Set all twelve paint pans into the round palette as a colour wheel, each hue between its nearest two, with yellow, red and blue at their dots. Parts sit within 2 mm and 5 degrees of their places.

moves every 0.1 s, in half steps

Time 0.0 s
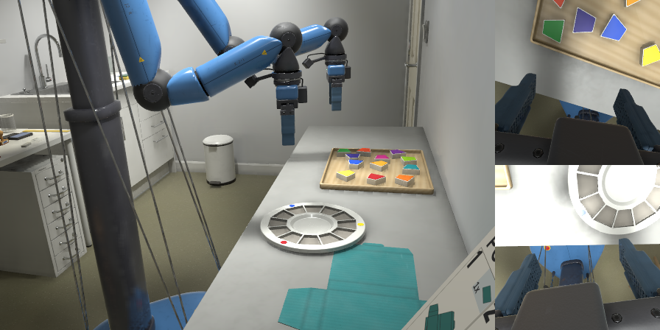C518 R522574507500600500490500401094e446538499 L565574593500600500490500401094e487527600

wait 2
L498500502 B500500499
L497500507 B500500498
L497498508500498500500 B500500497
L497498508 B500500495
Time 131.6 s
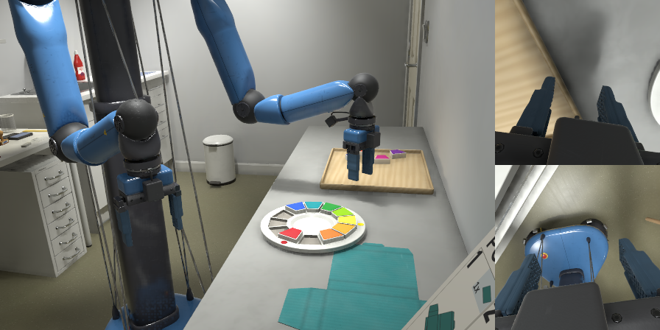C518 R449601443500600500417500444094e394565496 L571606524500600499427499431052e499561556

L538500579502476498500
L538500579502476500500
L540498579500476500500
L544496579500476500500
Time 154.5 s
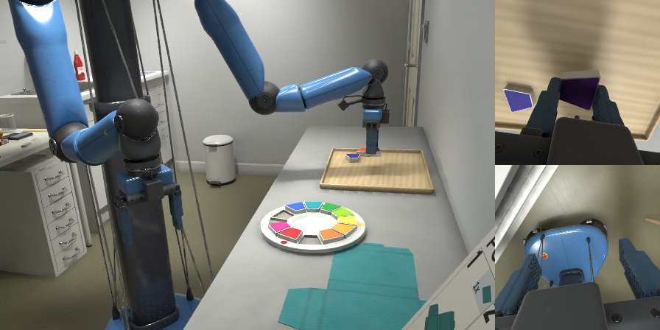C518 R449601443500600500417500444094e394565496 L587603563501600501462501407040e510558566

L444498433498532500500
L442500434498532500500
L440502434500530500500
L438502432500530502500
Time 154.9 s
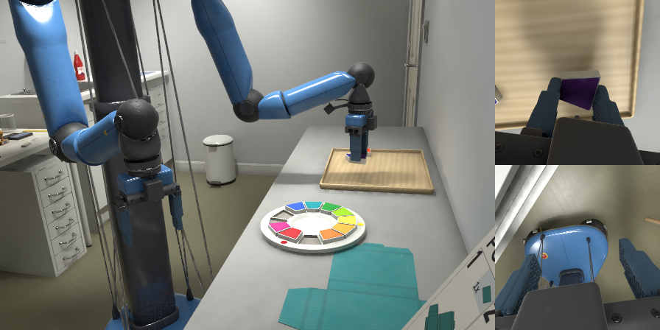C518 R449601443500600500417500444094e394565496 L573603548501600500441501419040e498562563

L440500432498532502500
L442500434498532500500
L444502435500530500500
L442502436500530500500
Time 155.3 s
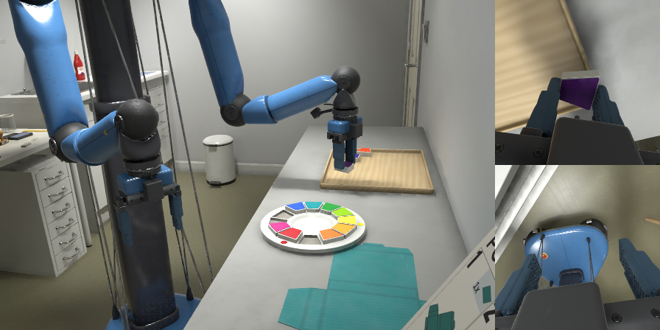C518 R449601443500600500417500444094e394565496 L560603534501600500424501435040e489564561

L442500436498532502500
L442500436498532502500
L441502438500532500500
L440502436500532500500
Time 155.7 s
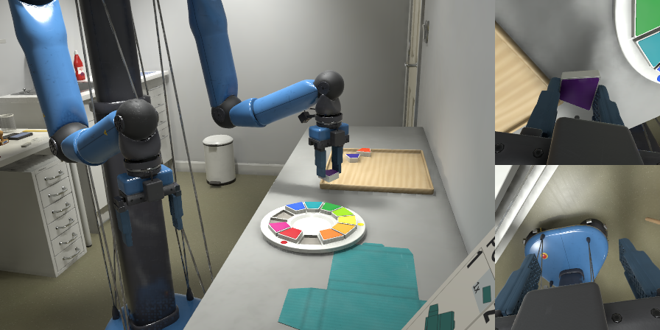C518 R449601443500600500417500444094e394565496 L549603522501600500412501453040e482565561

L440500434498530500500
L442498434498530500500
L442500434498532500500
L442502434498532502500
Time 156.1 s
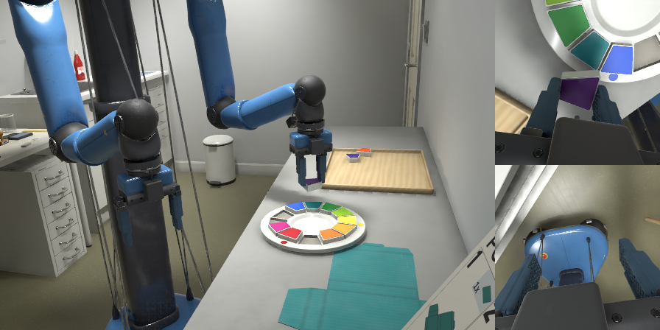C518 R449601443500600500417500444094e394565496 L534604506501600500402501479040e479566561

L442500434500530502500
L444498435500530500500
L448498437498530500500
L451498440498526502500
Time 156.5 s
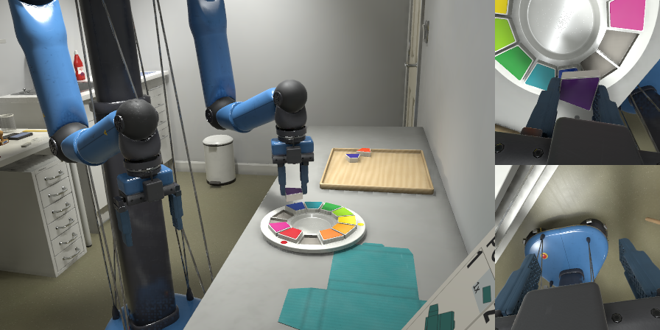C518 R449601443500600500417500444094e394565496 L521604492501600500400501501040e479565557

L454498448498524502500
L462500459500520500500
L473502466500516500500
L480510477498510500500
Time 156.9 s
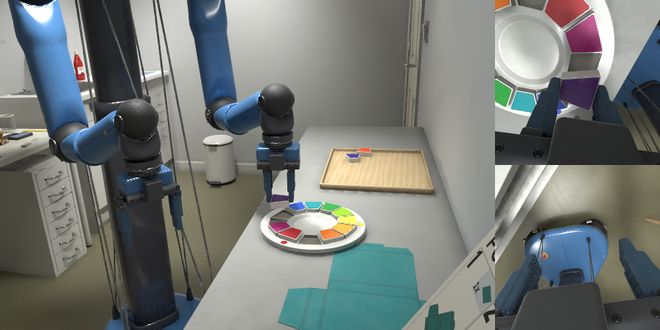C518 R449601443500600500417500444094e394565496 L514604484500600500401500514040e479565553

L488516486498506500500
L493522493500504500500
L497524496
L500522500
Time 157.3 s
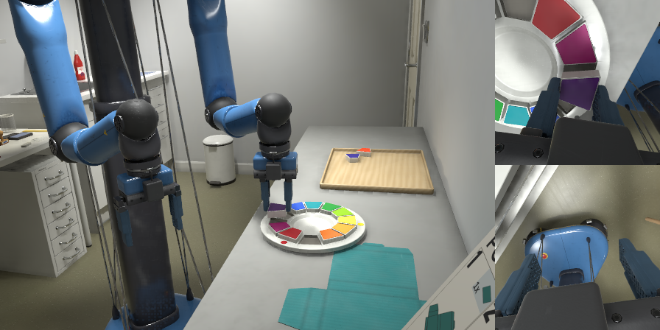C518 R449601443500600500417500444094e394565496 L512609482500600500402500518040e479565553

L500518500
L500510500
L500504500
hold
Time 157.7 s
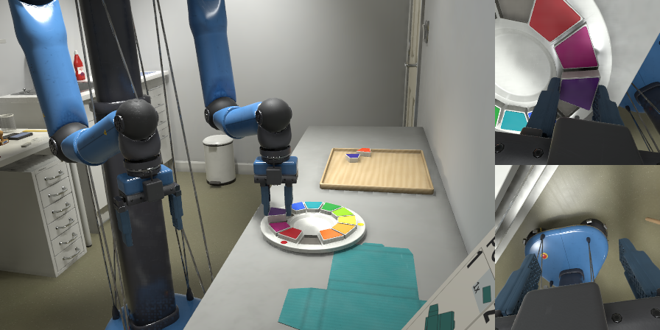C518 R449601443500600500417500444094e394565496 L512611482500600499402501518040e479565553

hold
hold
L498504502
L498508502
L500508502
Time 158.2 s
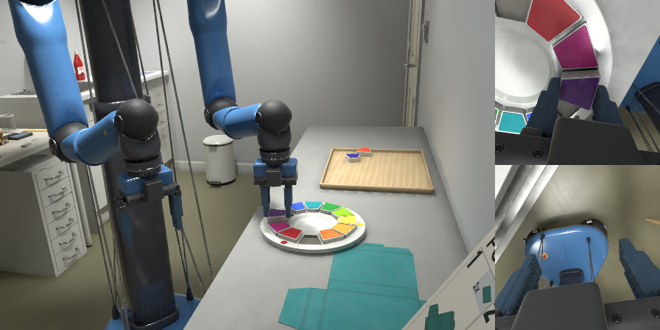C518 R449601443500600500417500444094e394565496 L512612482500600500402500518040e478565554

L500506500
L500506500
L500504500
L500502500
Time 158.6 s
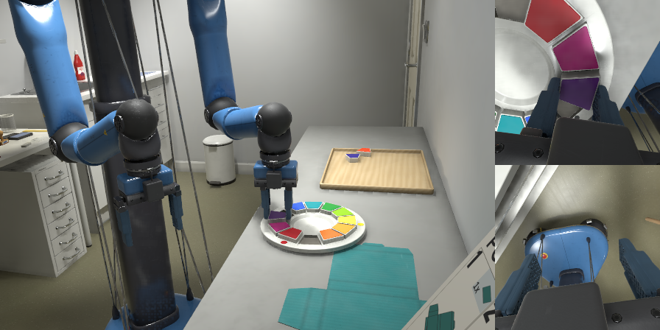C518 R449601443500600500417500444094e394565496 L512614482500600500402500517040e478565554

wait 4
L500500500
hold
L500502500
L498502500
L498504500
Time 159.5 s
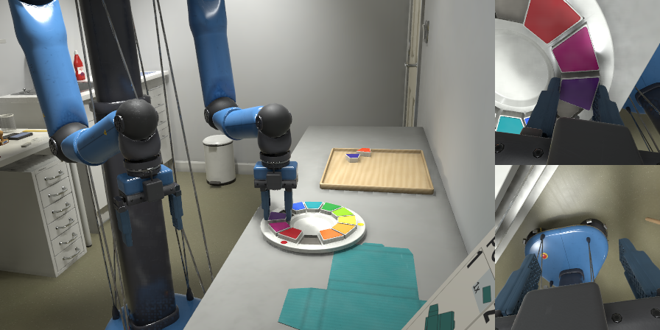C518 R449601443500600500417500444094e394565496 L512614482500600500402500517040e478565554

L500504500
L500506500
L500504500
L500504500
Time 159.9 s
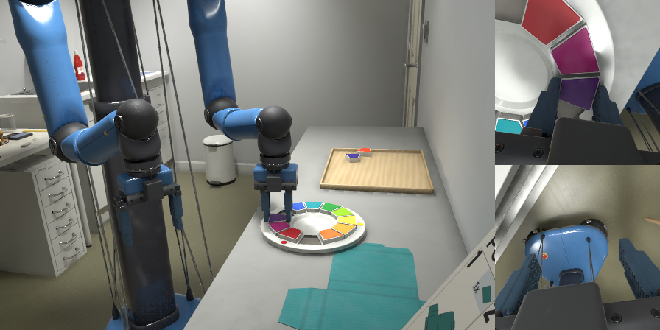C518 R449601443500600500417500444094e394565496 L512615482500600500402500518040e478565554

hold
hold
L500500500500500500514
L500500500500500500509
hold
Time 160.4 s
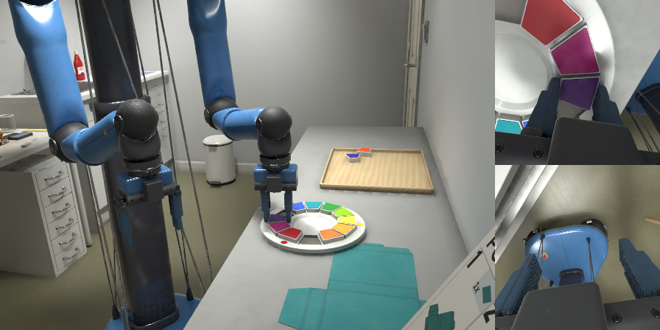C518 R449601443500600500417500444094e394565496 L512616482500600500402500518042e478565554

hold
hold
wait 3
L500496500
L498492500
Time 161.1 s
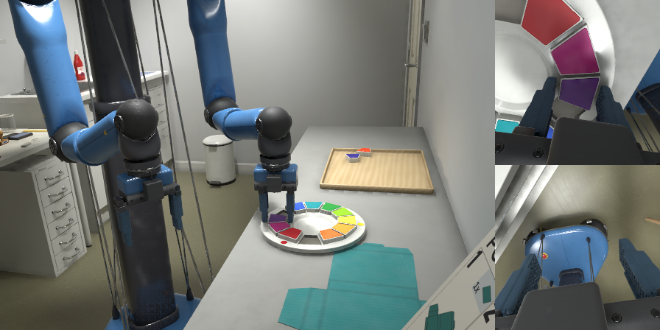C518 R449601443500600500417500444094e394565496 L512616482500600500402500518049e478565554

L500480500
L500470500
L500464500
L500464502500500500503
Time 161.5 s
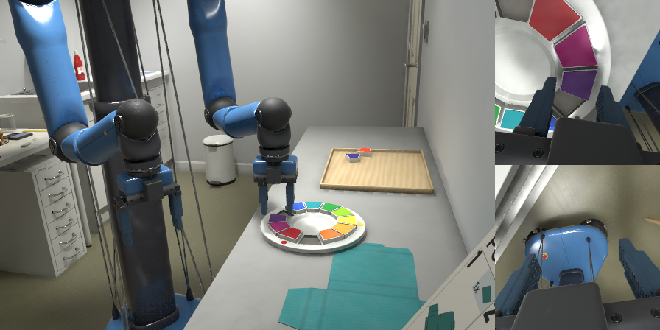C518 R449601443500600500417500444094e394565496 L512610482500600499402501517049e479565553

L505476509500498500500
L510488517500496500500
L516494526500492500500
L521498535500488500495
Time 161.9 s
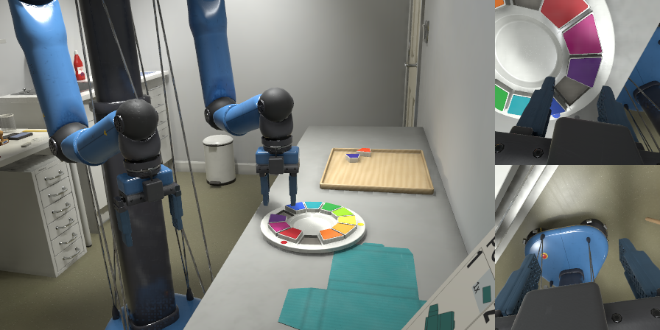C518 R449601443500600500417500444094e394565496 L514606485501600499401501514052e478565555

L529500546500486500500
L534500556500484500500
L541500563500482500505
L544500570502478500500
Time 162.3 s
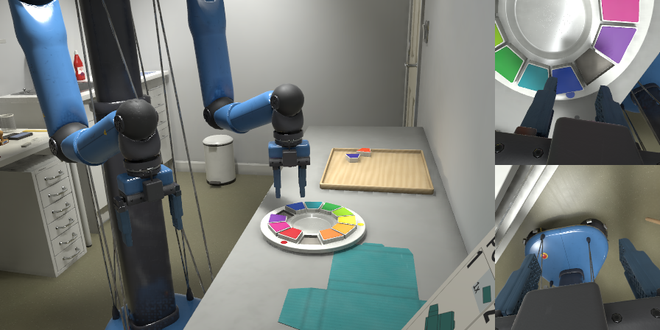C518 R449601443500600500417500444094e394565496 L522606497500600499400500502047e477566561

L547500574502478500500
L547500574502478500500
L547500574500478500500
L547500574500478500500
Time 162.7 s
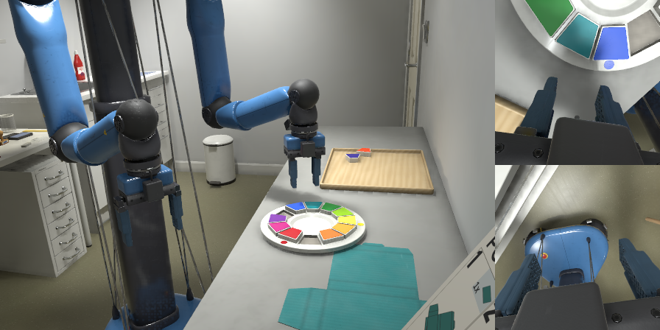C518 R449601443500600500417500444094e394565496 L531606511500600499401500487047e475566565

L547500574502478498500
L547502576502476498500
L548502578502476500500
L548500578502478500500
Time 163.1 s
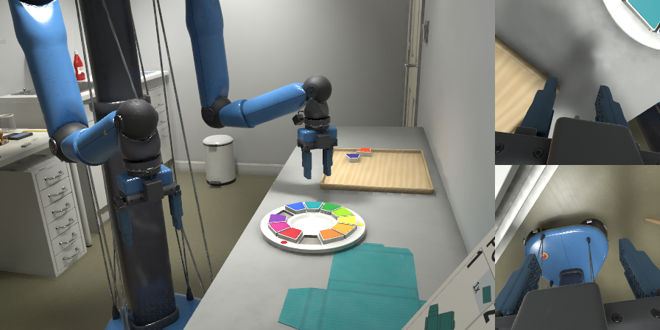C518 R449601443500600500417500444094e394565496 L542607527500600499405500470047e475566566

L548498578502478500500
L549498576502478500500
L549500574502478498500
L549500572502478498500
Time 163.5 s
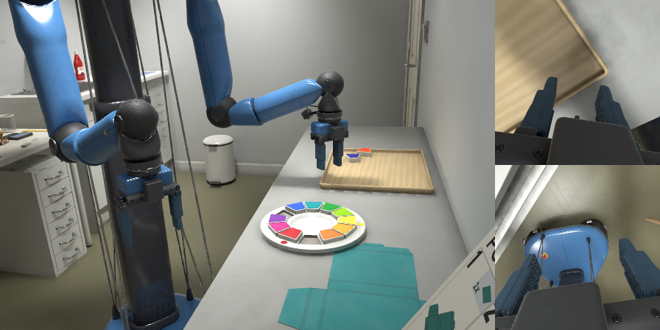C518 R449601443500600500417500444094e394565496 L554606546500600499412500453047e479566565

L547500574502478500500
L549500576500478500500
L549500576500476500500
L549498576502476500500
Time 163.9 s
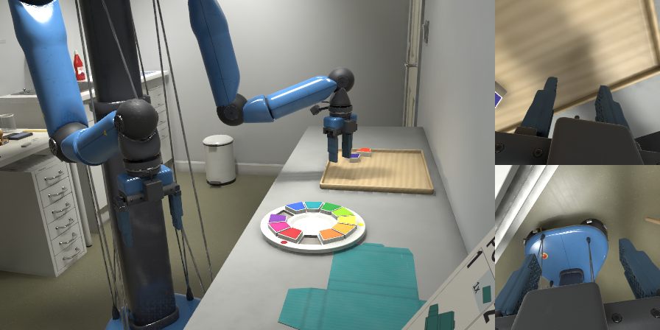C518 R449601443500600500417500444094e394565496 L565607562500600499422499438047e487565566

L549498576502478500500
L549498576502478500500
L550498578502478498500
L547500576502478498500
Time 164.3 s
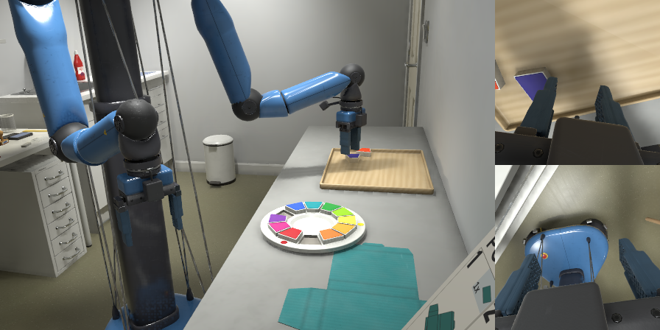C518 R449601443500600500417500444094e394565496 L576606579500600500433500425047e498562570

L547500574500478500500
L547498574500478500500
L544498568502480500500
L537498559502482500500
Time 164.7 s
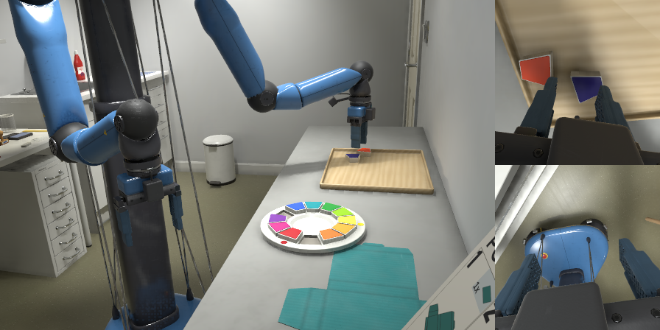C518 R449601443500600500417500444094e394565496 L586607595500600500446500416047e510558576

L529500548502486498500
L522502539500488498500
L516510528500492500500
L512518516500494500500
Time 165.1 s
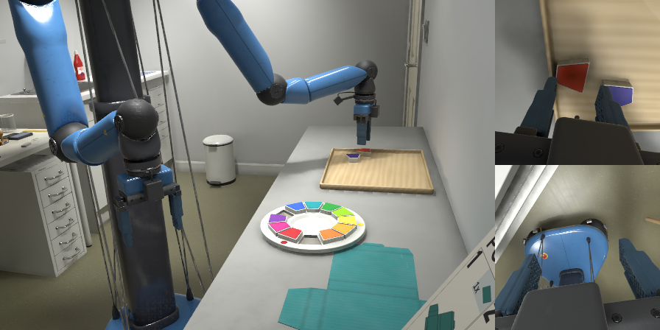C518 R449601443500600500417500444094e394565496 L592608604500600500454500411047e516554580

L507522509
L505518505
L500512502
L500506500
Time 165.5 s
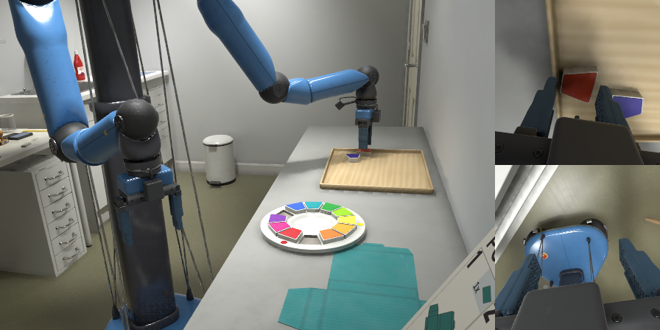C518 R449601443500600500417500444094e394565496 L593612605500600500456500410047e517553581

hold
hold
hold
L500502500
L500504498
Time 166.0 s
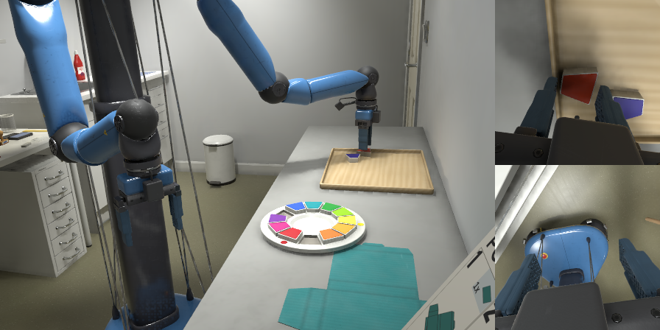C518 R449601443500600500417500444094e394565496 L593612605500600500456500410047e517553581

L498504498
L498506498
L500508500
L500508500
